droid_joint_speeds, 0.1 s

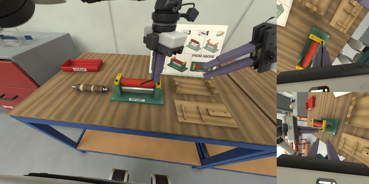R joints 110 69 -93 95 -33 77 28, 441 -197 203, 0 82 -57, 0 -57 -82, 30. L joints 123 2 -104 71 -55 90 10, 454 -31 149, 0 0 -100, -82 -58 0, 4. Torso joints 206. Base. Head 6 46. Camera 150 8 376, 69 7 -72, 10 -100 0

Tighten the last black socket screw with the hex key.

[0.00, -0.01, 0.00, 0.00, 0.00, 0.00, 0.00, 0.77, -0.07, 0.04, 0.04, 0.04, -0.08, -0.01, -0.33, 1.00, 0.000, 0.000, 0.000, 0.00, 0.00, 0.00]
